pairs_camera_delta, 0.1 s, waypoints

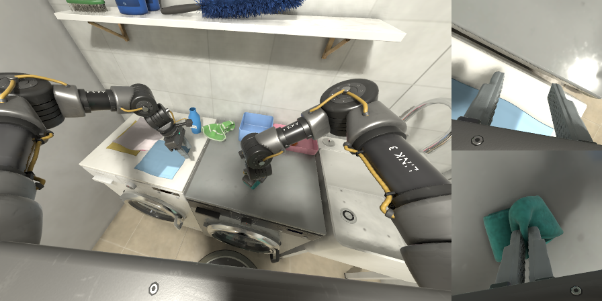R 128 115 686, 11 29 95, 66 -74 15, 6. L -176 3 695, 34 61 72, 0 77 -64, 50. Base. Head 5 50. Camera 955, 0 -64 -77

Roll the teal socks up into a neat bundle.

R: position x=-4 y=+14 z=-1 rotation rx=+7.4 ry=+1.8 rz=-1.4 grip=+1 | L: position x=+0 y=+1 z=+0 rotation rx=+0.1 ry=+0.4 rz=+0.4 | base forward=+0 left=+0 turn_left=+0.0 | head pan=-0.3 tilt=+0.1
